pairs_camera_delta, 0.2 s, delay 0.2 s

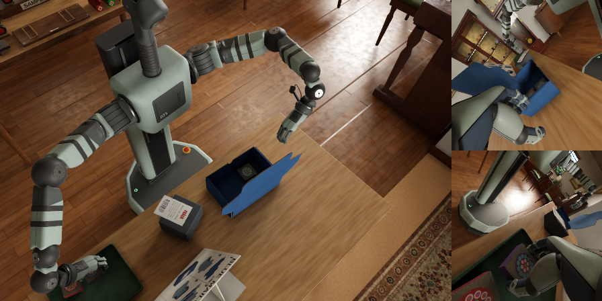R -437 395 1167, 1 58 81, 70 -58 41, 53, tips 13 6 104, 17 71 105, 3 71 105, -11 71 102. L 225 -61 1348, -7 59 80, 68 -56 47, 44, tips 13 -10 104, 18 -68 105, 4 -67 105, -11 -68 102. Base. Camera 2017, 1 -54 -84

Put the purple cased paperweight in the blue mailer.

R: position x=+0 y=-8 z=-13 rotation rx=+0.1 ry=+0.0 rz=+0.0 grip=-15 thumb thumb_x=+0 thumb_y=+21 thumb_z=-2 index index_x=+0 index_y=-12 index_z=-1 middle middle_x=+0 middle_y=-6 middle_z=-1 ring ring_x=+0 ring_y=-3 ring_z=-1 | L: position x=+0 y=+0 z=+0 grip=-1 thumb thumb_x=+0 thumb_y=+1 thumb_z=+0 index index_x=+0 index_y=+0 index_z=+0 middle middle_x=+0 middle_y=+0 middle_z=+0 ring ring_x=+0 ring_y=-1 ring_z=+0 | base forward=+0 left=+0 turn_left=+0.0
